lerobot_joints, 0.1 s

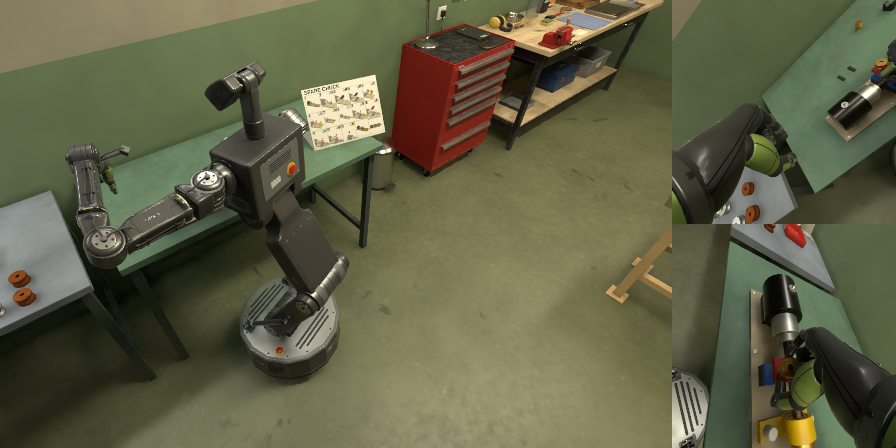R joints 36 27 -61 135 28 -91 39, 325 -9 931, -2 0 -100, 77 64 -1, 23, tips 15 20 107, 16 74 108, 7 43 69, -10 41 60, -22 40 54. L joints 104 85 -78 120 99 -74 7, 398 321 1156, 0 0 -100, -87 49 0, 13, tips 15 -27 124, 15 -67 125, 6 -43 74, -10 -40 66, -21 -39 59. Torso joints 469. Base. Camera -753 789 1980, 36 -60 -71, -86 -52 0
{"right_j1.pos": 35.6, "right_j2.pos": 27.1, "right_j3.pos": -60.6, "right_j4.pos": 135.0, "right_j5.pos": 27.7, "right_j6.pos": -91.2, "right_j7.pos": 38.8, "right_grip.pos": 24, "right_thumb_x.pos": 15.5, "right_thumb_y.pos": 20.1, "right_thumb_z.pos": 106.6, "right_index_x.pos": 16.4, "right_index_y.pos": 73.8, "right_index_z.pos": 107.6, "right_middle_x.pos": 6.7, "right_middle_y.pos": 43.2, "right_middle_z.pos": 69.1, "right_ring_x.pos": -9.9, "right_ring_y.pos": 40.9, "right_ring_z.pos": 59.6, "right_little_x.pos": -21.8, "right_little_y.pos": 40.0, "right_little_z.pos": 53.8, "left_j1.pos": 103.6, "left_j2.pos": 85.0, "left_j3.pos": -78.3, "left_j4.pos": 119.6, "left_j5.pos": 99.3, "left_j6.pos": -74.2, "left_j7.pos": 7.4, "left_grip.pos": 14, "left_thumb_x.pos": 15.1, "left_thumb_y.pos": -26.7, "left_thumb_z.pos": 124.2, "left_index_x.pos": 14.9, "left_index_y.pos": -67.0, "left_index_z.pos": 125.3, "left_middle_x.pos": 6.3, "left_middle_y.pos": -43.4, "left_middle_z.pos": 73.8, "left_ring_x.pos": -9.8, "left_ring_y.pos": -40.5, "left_ring_z.pos": 65.9, "left_little_x.pos": -21.4, "left_little_y.pos": -38.9, "left_little_z.pos": 59.5, "t1.pos": 468.8, "forward.pos": 0.0, "left.pos": 0.0, "turn_left.pos": 0.0}

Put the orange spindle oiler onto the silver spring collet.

{"right_j1.pos": 36.2, "right_j2.pos": 26.8, "right_j3.pos": -60.0, "right_j4.pos": 135.6, "right_j5.pos": 28.4, "right_j6.pos": -92.6, "right_j7.pos": 39.4, "right_grip.pos": 23, "right_thumb_x.pos": 15.8, "right_thumb_y.pos": 20.5, "right_thumb_z.pos": 106.7, "right_index_x.pos": 15.9, "right_index_y.pos": 73.7, "right_index_z.pos": 107.6, "right_middle_x.pos": 6.7, "right_middle_y.pos": 43.7, "right_middle_z.pos": 72.3, "right_ring_x.pos": -9.9, "right_ring_y.pos": 40.0, "right_ring_z.pos": 64.3, "right_little_x.pos": -21.1, "right_little_y.pos": 39.9, "right_little_z.pos": 57.5, "left_j1.pos": 103.6, "left_j2.pos": 85.1, "left_j3.pos": -78.3, "left_j4.pos": 119.6, "left_j5.pos": 99.4, "left_j6.pos": -74.2, "left_j7.pos": 7.4, "left_grip.pos": 14, "left_thumb_x.pos": 15.0, "left_thumb_y.pos": -26.8, "left_thumb_z.pos": 124.2, "left_index_x.pos": 14.7, "left_index_y.pos": -67.4, "left_index_z.pos": 125.7, "left_middle_x.pos": 5.9, "left_middle_y.pos": -43.0, "left_middle_z.pos": 73.7, "left_ring_x.pos": -9.9, "left_ring_y.pos": -40.5, "left_ring_z.pos": 65.4, "left_little_x.pos": -20.7, "left_little_y.pos": -38.8, "left_little_z.pos": 58.9, "t1.pos": 468.8, "forward.pos": 0.0, "left.pos": 0.0, "turn_left.pos": 0.0}
